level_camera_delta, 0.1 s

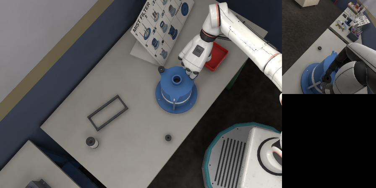R 126 1248 508, -3 100 1, -60 -1 -80, 12, tips 21 42 176, 22 88 178, 9 64 89, -15 60 80, -31 60 72. Camera 2308, -9 95 31, 100 9 0

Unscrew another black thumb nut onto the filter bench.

R500497500500500500488t501515496i502486496m500500500r500500500l501500500
